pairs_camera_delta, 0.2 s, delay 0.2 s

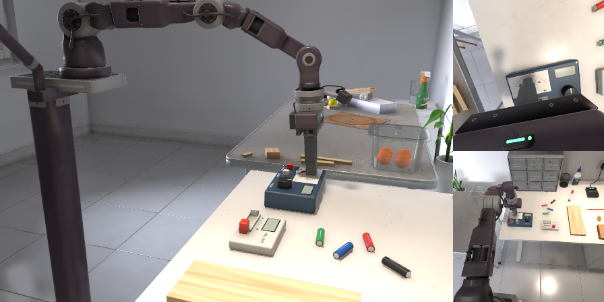R 199 44 1002, 8 96 27, -33 28 -90, 0. Camera 396, 0 -95 -30

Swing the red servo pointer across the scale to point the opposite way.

position x=+0 y=-8 z=+24 rotation rx=+0.5 ry=-0.4 rz=+1.2
